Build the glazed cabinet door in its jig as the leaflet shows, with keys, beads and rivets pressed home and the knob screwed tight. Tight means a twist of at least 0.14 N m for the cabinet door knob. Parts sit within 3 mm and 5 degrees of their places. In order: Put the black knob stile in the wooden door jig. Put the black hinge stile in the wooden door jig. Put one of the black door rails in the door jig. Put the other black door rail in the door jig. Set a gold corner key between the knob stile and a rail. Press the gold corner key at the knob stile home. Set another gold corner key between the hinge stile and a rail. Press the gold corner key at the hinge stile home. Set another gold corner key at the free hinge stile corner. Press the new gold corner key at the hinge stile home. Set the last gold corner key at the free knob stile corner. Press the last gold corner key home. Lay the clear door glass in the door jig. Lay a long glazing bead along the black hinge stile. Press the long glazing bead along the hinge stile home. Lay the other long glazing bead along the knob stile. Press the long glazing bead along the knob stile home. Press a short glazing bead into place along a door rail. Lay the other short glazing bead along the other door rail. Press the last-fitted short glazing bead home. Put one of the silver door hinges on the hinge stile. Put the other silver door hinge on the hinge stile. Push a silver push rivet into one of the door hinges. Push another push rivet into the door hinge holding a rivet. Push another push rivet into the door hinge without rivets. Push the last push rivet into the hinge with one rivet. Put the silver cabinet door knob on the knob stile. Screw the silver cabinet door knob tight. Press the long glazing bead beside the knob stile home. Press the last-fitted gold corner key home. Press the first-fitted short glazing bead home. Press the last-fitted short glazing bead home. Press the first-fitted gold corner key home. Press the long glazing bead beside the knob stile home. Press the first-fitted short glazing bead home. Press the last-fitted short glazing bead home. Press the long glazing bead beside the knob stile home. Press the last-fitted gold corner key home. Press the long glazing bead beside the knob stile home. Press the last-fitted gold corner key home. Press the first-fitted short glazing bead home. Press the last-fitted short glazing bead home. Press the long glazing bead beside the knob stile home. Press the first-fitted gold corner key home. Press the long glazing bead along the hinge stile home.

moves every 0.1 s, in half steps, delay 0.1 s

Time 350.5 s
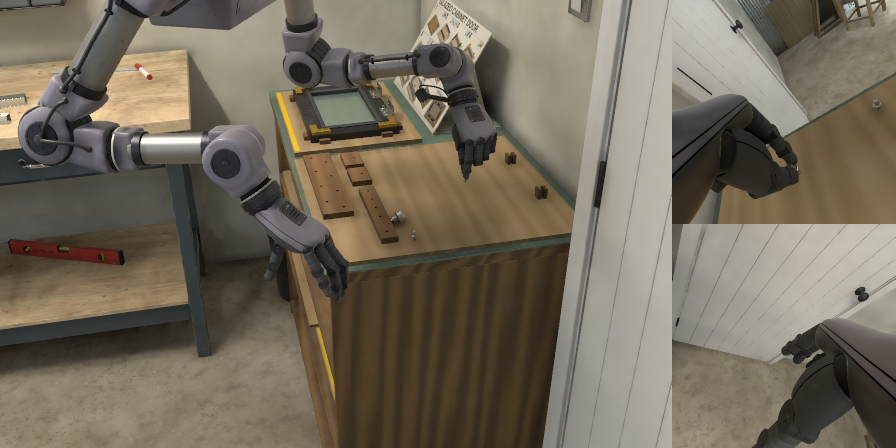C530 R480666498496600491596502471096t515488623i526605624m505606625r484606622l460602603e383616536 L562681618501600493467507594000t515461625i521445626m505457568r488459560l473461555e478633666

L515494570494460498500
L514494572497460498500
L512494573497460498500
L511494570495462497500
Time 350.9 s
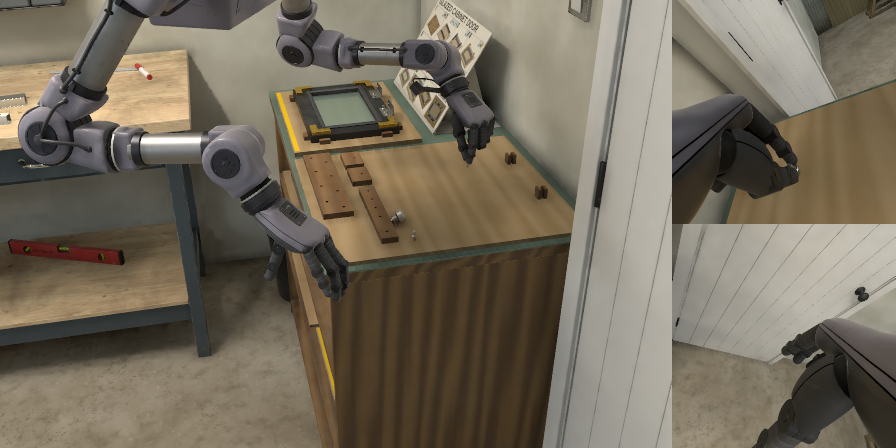C530 R480666498496600491596502471096t515488623i526605624m505606625r484606622l460602603e383616536 L565679633504599491442510581000t515461625i521445626m505457568r488459560l473461555e474627683

L508496570496462495500
L507496572498460496500
L507496572499460497500
L505498575498458499500t501494498i499508497
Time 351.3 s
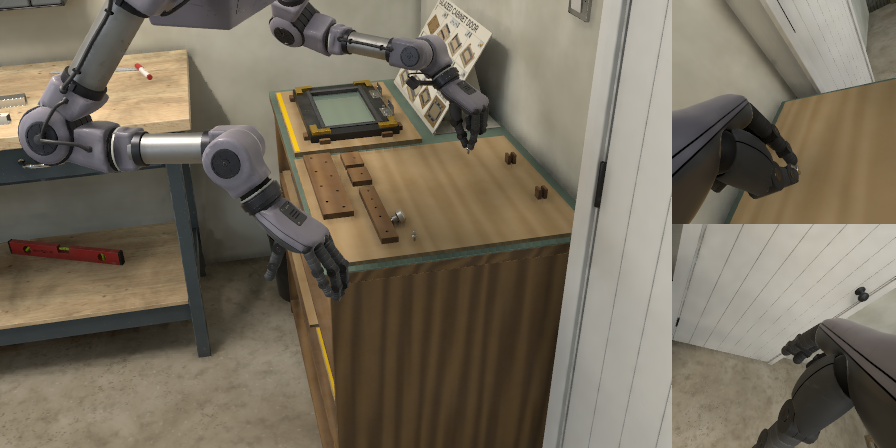C530 R480666498496600491596502471096t515488623i526605624m505606625r484606622l460602603e383616536 L567678647509599489422514562000t515461625i521445626m505457568r488459560l473461555e470619695

L503498574498458496500
L502498573498460496500
L501498575499460497500
L499498574501460498500
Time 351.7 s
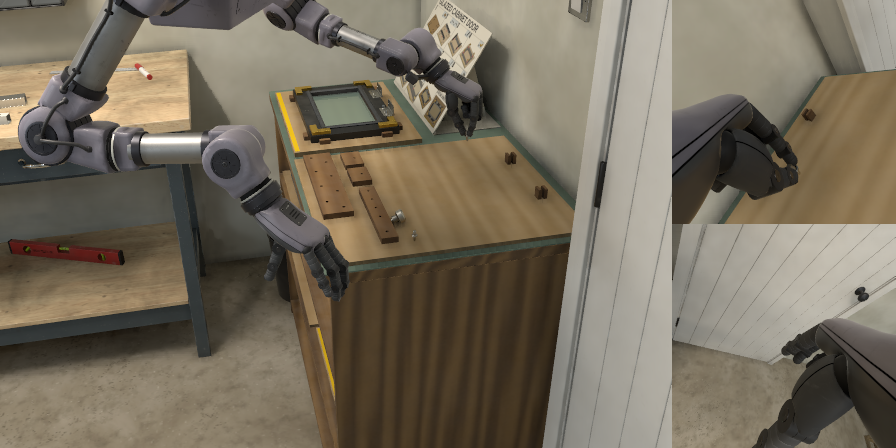C530 R480666498496600491596502471096t515488623i526605624m505606625r484606622l460602603e383616536 L568677662513599491408516536000t514462625i521446626m505457568r488459560l473461555e466611704

L496500574501460498500
L493502575499460497500
L493500575499460497500
L491500575499458497500
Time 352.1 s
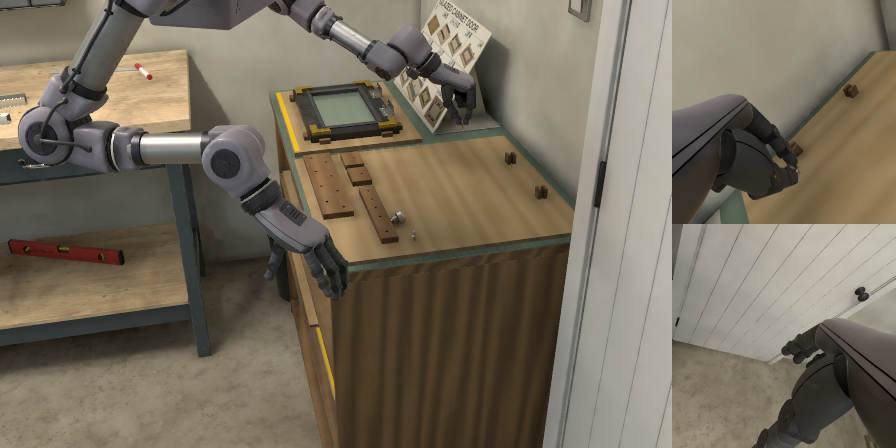C530 R480666498496600491596502471096t515488623i526605624m505606625r484606622l460602603e383616536 L568677678516599495402517510000t514462625i521446626m505457568r488459560l473461555e465604710

L489500577499458497500
L486502579501458498500
L484502578500460500500
L482502577500460500500
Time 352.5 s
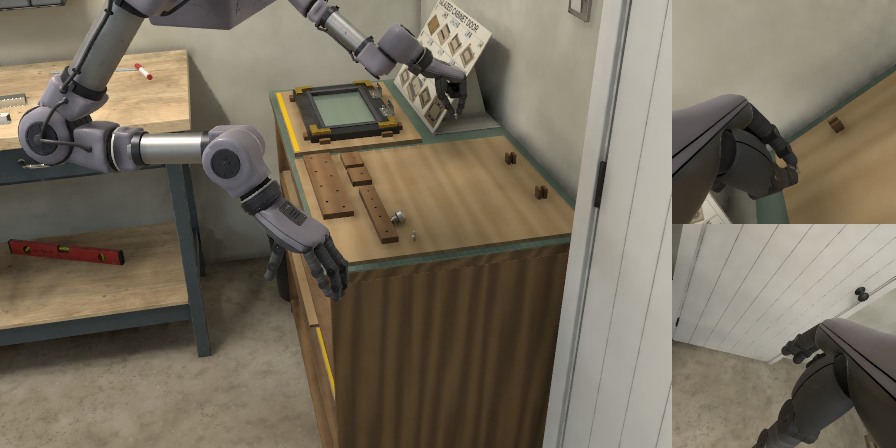C530 R480666498496600491596502471096t515488623i526605624m505606625r484606622l460602603e383616536 L566677694519598500403518482000t514462625i521446626m505457568r488459560l473461555e466596716

L479504578500460500500
L476504580500458500500
L472504582501458503500
L472504582501460503500
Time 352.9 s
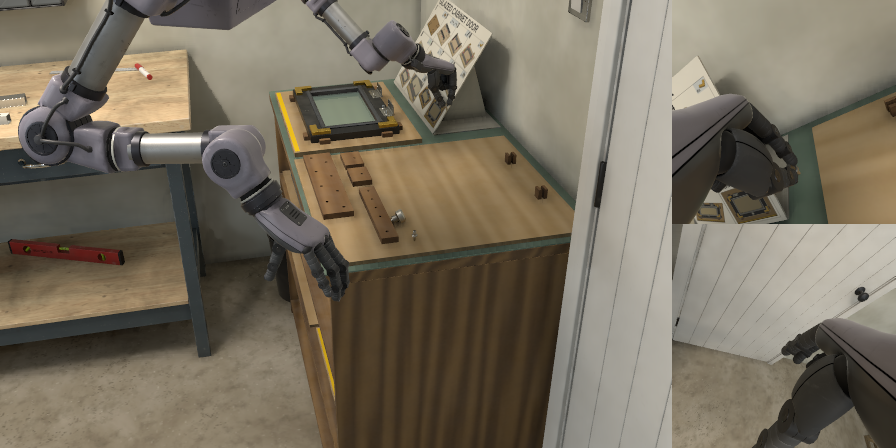C530 R480666498496600491596502471096t515488623i526605624m505606625r484606622l460602603e383616536 L561677710518598504413518455000t514462625i521446626m505457568r488459560l473461555e468588721

L470506581501460503500
L466506583501460503500
L463506584499460502500
L462506583498460503500
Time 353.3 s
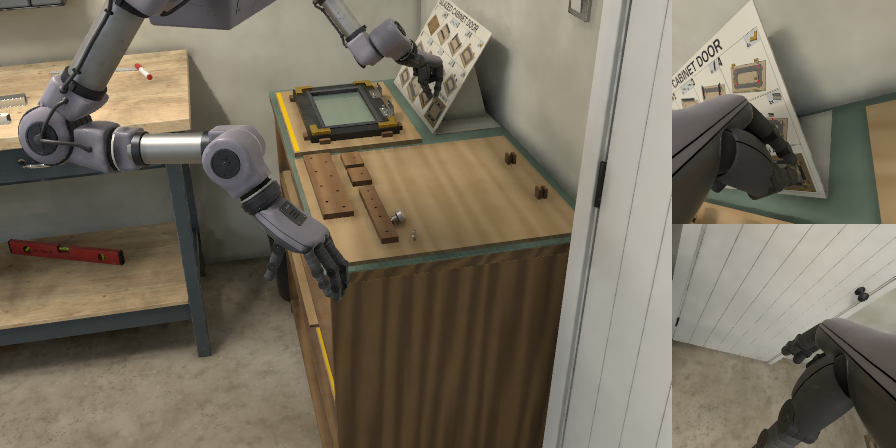C530 R480666498496600491596502471096t515488623i526605624m505606625r484606622l460602603e383616536 L555678727514599509429516432000t514462625i521446626m505457568r488459560l473461555e471582724

L458508585498460503500
L457508587498460503500
L454510587498460503500
L451510588497460505500
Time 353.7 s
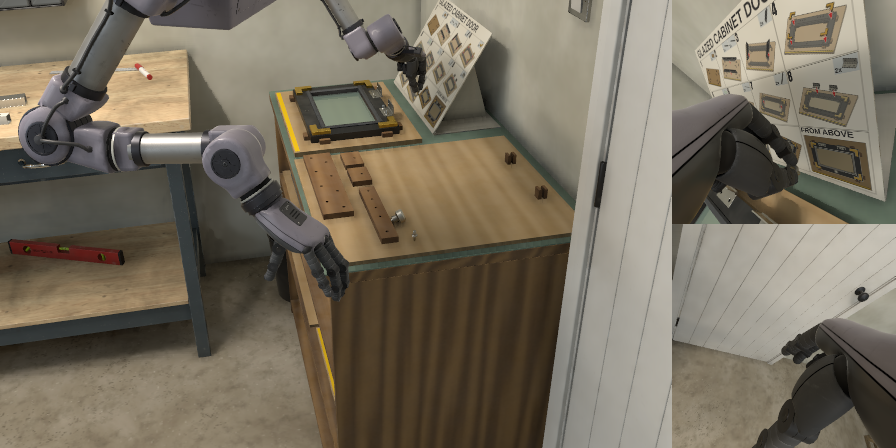C530 R480666498496600491596502471096t515488623i526605624m505606625r484606622l460602603e383616536 L546680745510599510450514414000t514462625i521446626m505457568r488459560l473461555e474576726

L449510587497460505500
L448508588497460505500
L447510587498460503500
L443512589496460502500
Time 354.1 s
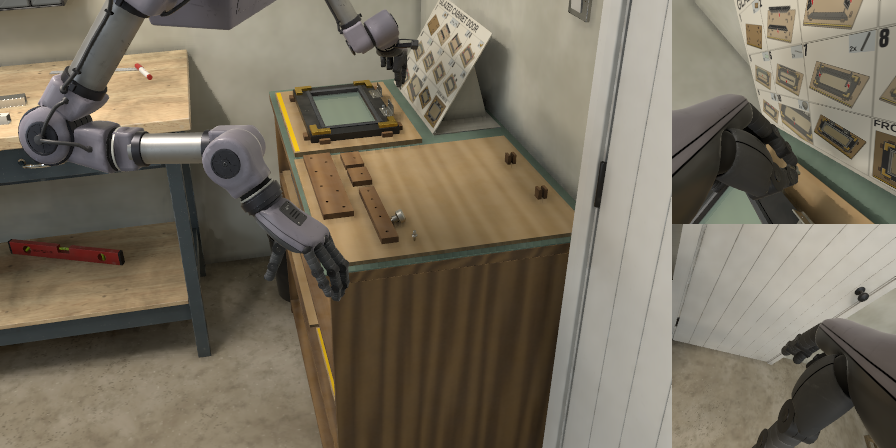C530 R480666498496600491596502471096t515488623i526605624m505606625r484606622l460602603e383616536 L536682763505599509476510403000t514462625i521446626m505457568r488459560l473461555e475574727

L442512591494460501500
L443512589495462504500
L451518578496466502500
L459526562496472502500
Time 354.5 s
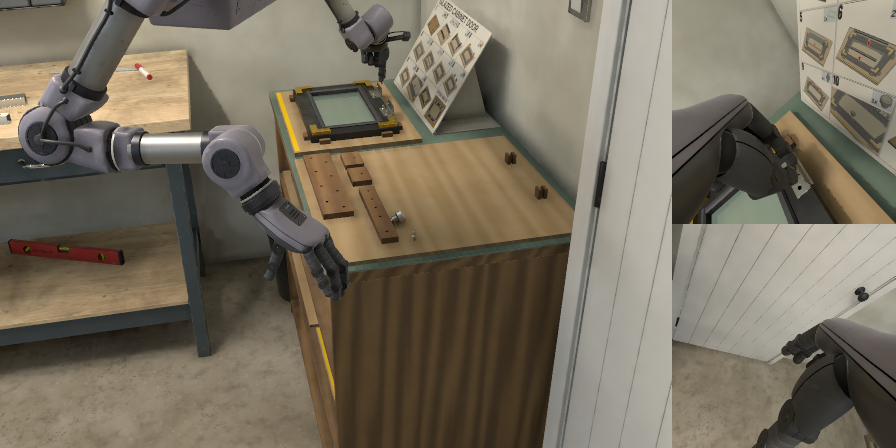C530 R480666498496600491596502471096t515488623i526605624m505606625r484606622l460602603e383616536 L524685781501600506504506400000t514462625i521446626m505457568r488459560l473461555e474579725

L473532537499482502500
L491530513
L499520502
hold
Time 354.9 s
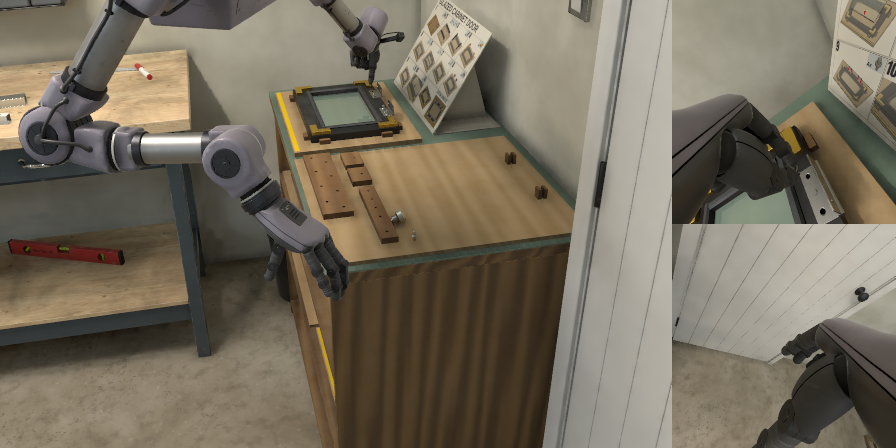C530 R480666498496600491596502471096t515488623i526605624m505606625r484606622l460602603e383616536 L518690790500600504518504402000t514462625i521446626m505457568r488459560l473461555e474591720

hold
L500500500
hold
hold
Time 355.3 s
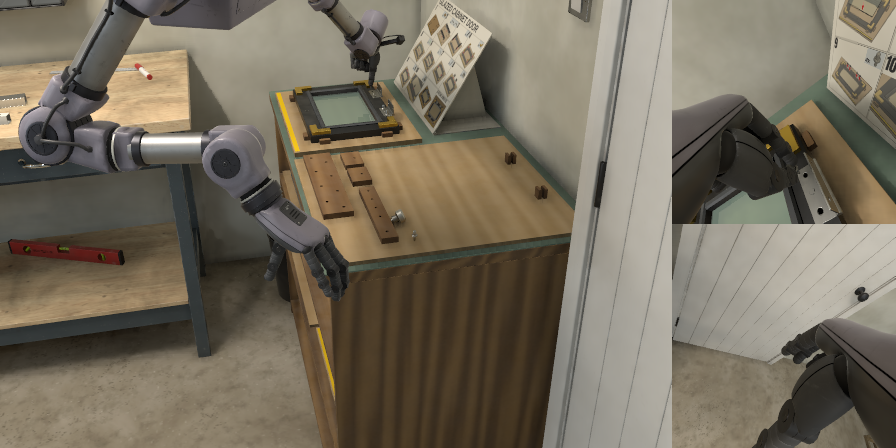C530 R480666498496600491596502471096t515488623i526605624m505606625r484606622l460602603e383616536 L518691790500600505517505402000t514462625i521446626m505457568r488459560l473461555e475593719

L504504501501498503500
L508508498499498504500
L508510496
L501508498
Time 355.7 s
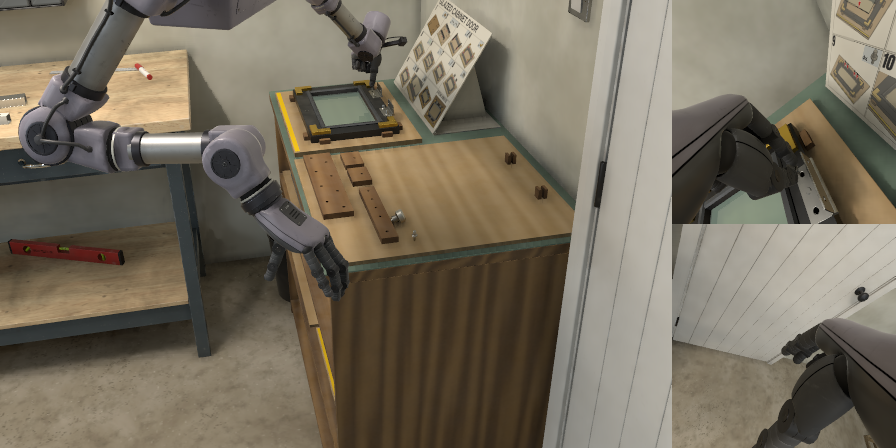C530 R480666498496600491596502471096t515488623i526605624m505606625r484606622l460602603e383616536 L519692789498600504518505402000t514462625i521446626m505457568r488459560l473461555e476595717

L499506502
L502506501t503494499i499506498
L500506500
L498506499
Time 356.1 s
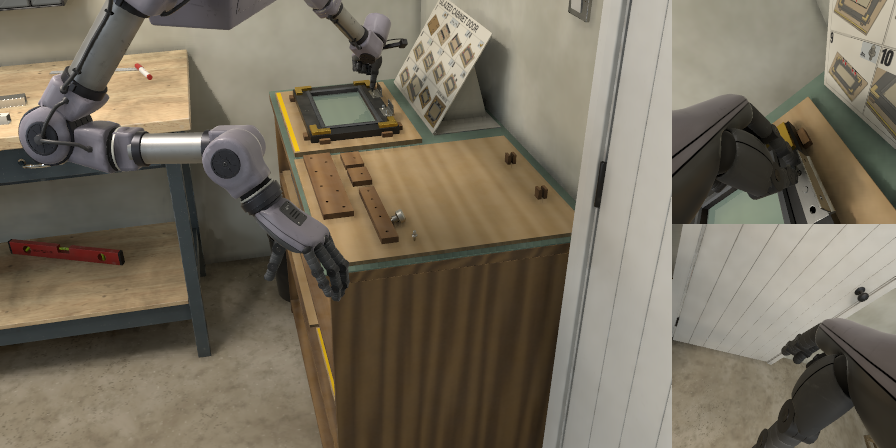C530 R480666498496600491596502471096t515488623i526605624m505606625r484606622l460602603e383616536 L519694790498600504518505402000t514462625i521446626m505457568r488459560l473461555e477597716

hold
hold
hold
L500506500
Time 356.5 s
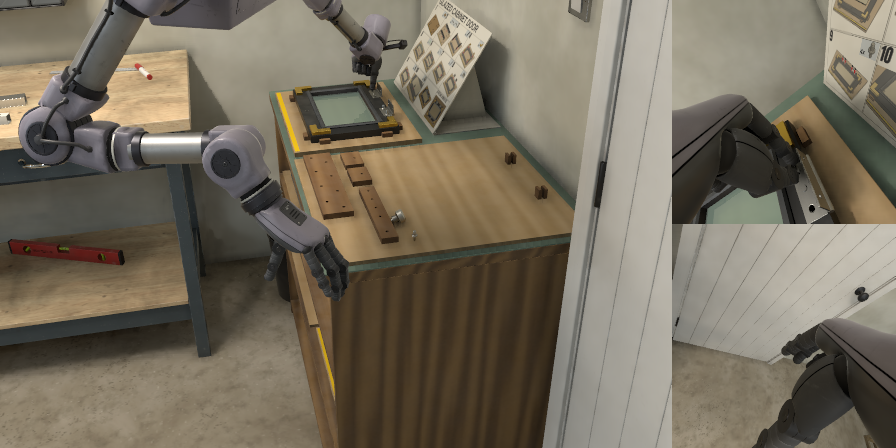C530 R480666498496600491596502471096t515488623i526605624m505606625r484606622l460602603e383616536 L519694789498600504518505402000t515462625i521445626m505457568r488459560l473461555e477598715

L500510500t502492498i499508498
L499512497i499508497m500499499
L499510497r500500499l500500499
L499512497t502493498
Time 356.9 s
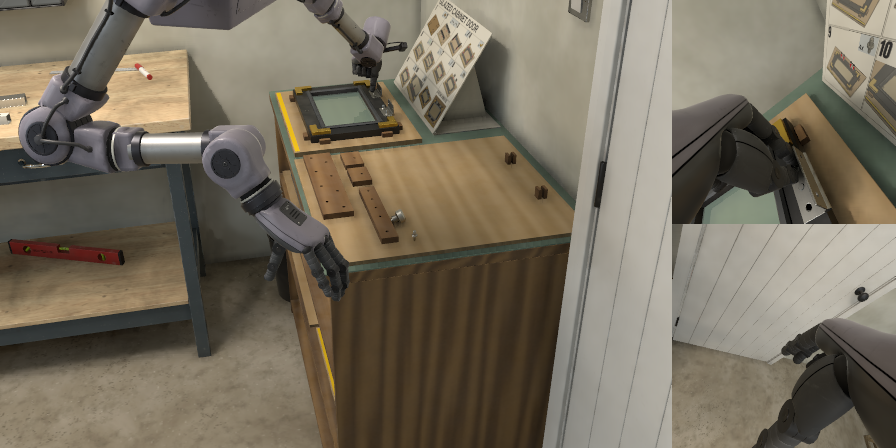C530 R480666498496600491596502471096t515488623i526605624m505606625r484606622l460602603e383616536 L519696789498600504518505402000t515461625i521445627m505456568r488459560l473461555e478600714

L498512496
Lt503491497i499509497m500500499
Lt504490497i499510496m500500498r500499498l500499499
Lt505489496i499511495m500500497l500499498
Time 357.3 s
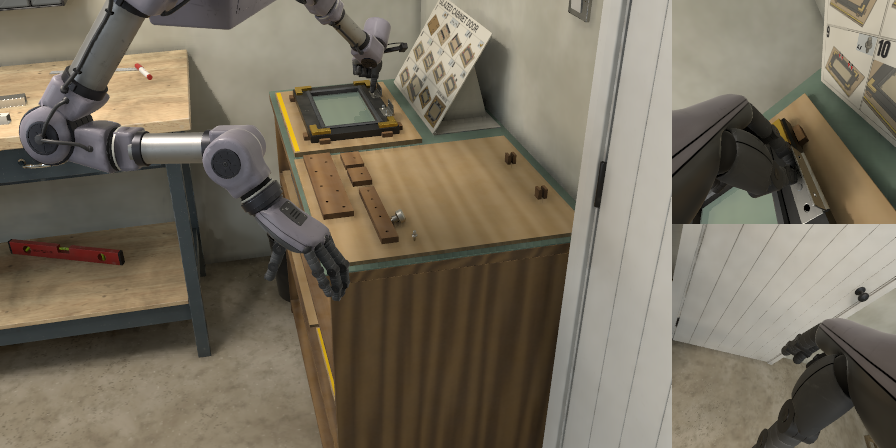C530 R480666499496600491596502471096t515488623i526605624m505606625r484606622l460602603e383616536 L519696790498600504518505402000t514461625i521446626m505456567r488459559l473461554e479601713

Lt505488496i499512495m500500497r500499498
Lt505485495i499515494
L496512495t506479492i499520491r500499499l500500499
L496514495i498521490
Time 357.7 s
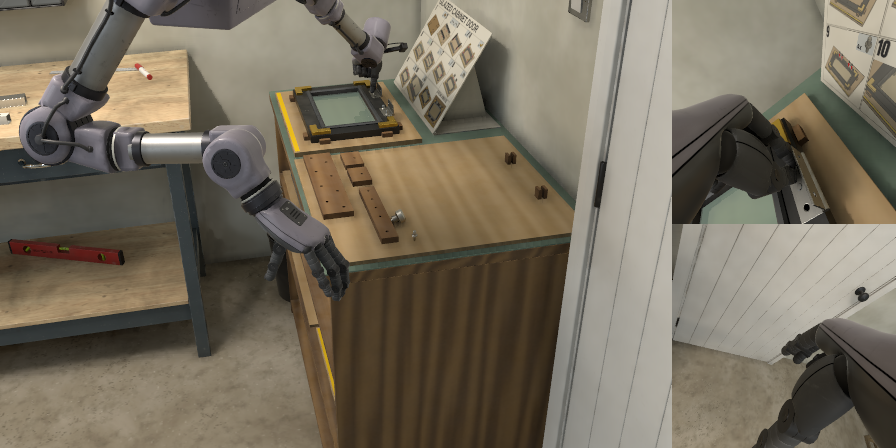C530 R480666499496600491596502471096t515488623i526605624m505606625r484606622l460602603e383616536 L519696790498600504518505402000t514461624i521447626m505456564r488458557l472460552e479601713

L494516494m500499499r500500499
Lt503482493
hold
hold
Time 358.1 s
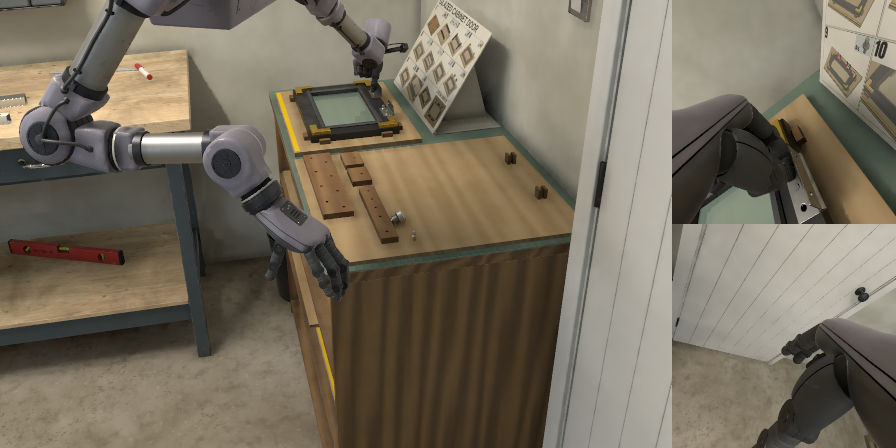C530 R481666499496600491596502471096t515488623i526605624m505606625r484606622l460602603e383616536 L520697790498600505518505402000t514457623i521449625m505455563r488457556l472460551e479602713

L494506498t504486495i499515493
L498498499t502490496i499511495
Lt501497499i500504499
L499498502t500501500i500500499
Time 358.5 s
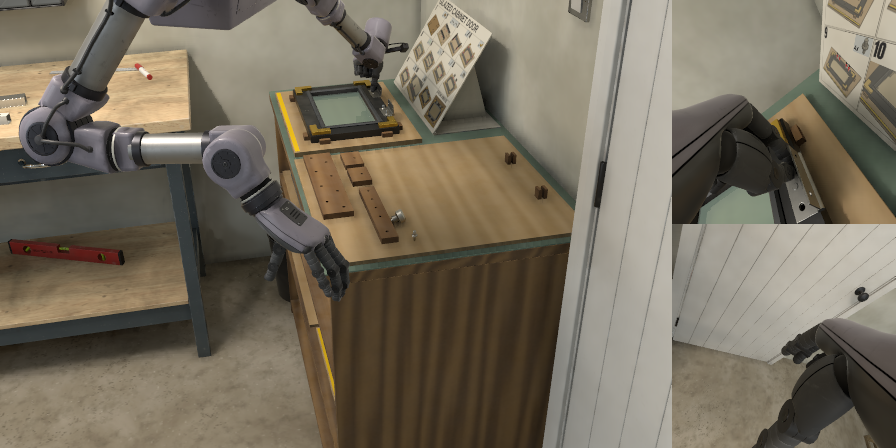C530 R480666498496600491596502471096t515488623i526605624m505606625r484606622l460602603e383616536 L520696789498600504518505402000t513456623i521449625m505455563r488457556l472460551e479601713

Li500499500
Lt500501500
Li500498500
Lt500502499i500496500
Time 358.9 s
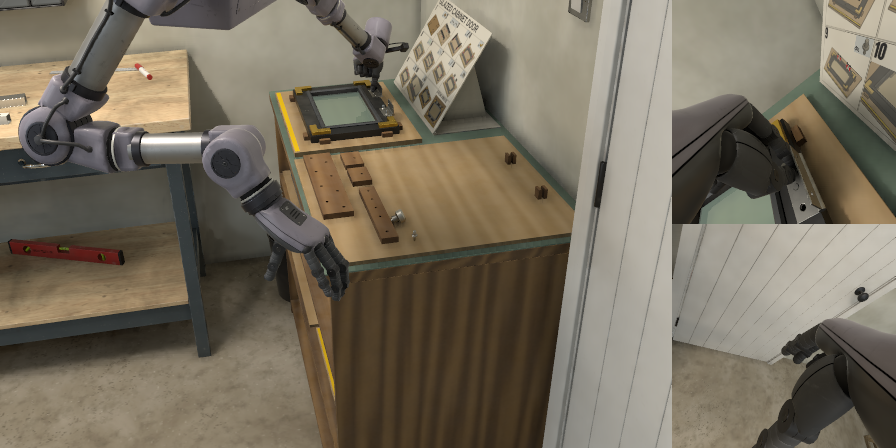C530 R480666498496600491596502471096t515488623i526605624m505606625r484606622l460602603e383616536 L520696789498600504518505402000t513459624i521448625m505455563r488457556l472460551e480601713

Lt501507500i501491500m500501503r500501503l500501502
Lt502510500i501489500m500502507r500502506l500501504
Li501493501m500502507r500502506l501502505
Lt501504501i500498501m500500507r500501505l500501505
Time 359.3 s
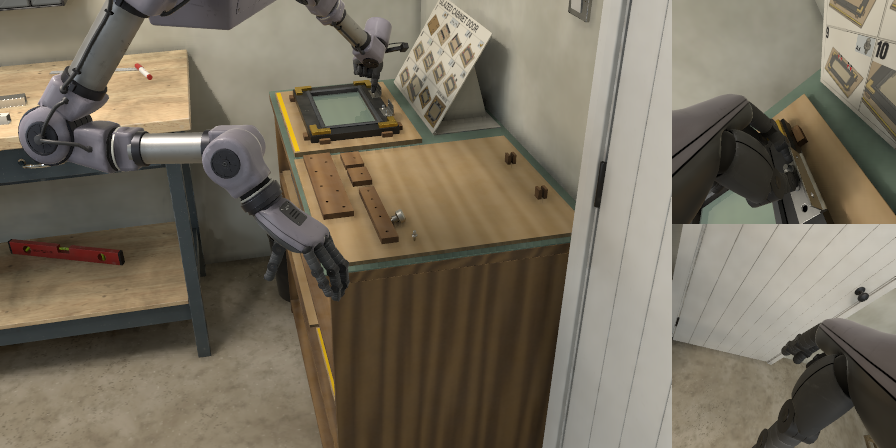C530 R480666498496600491596502471096t515488623i526605624m505606625r484606622l460602603e383616536 L520696790498600504518505402005t514467624i522438625m505457568r488459560l473461554e480601713

Lm500500505r500501504l500501504
Lt501501501
Lr500500502
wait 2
L493500500495500497500
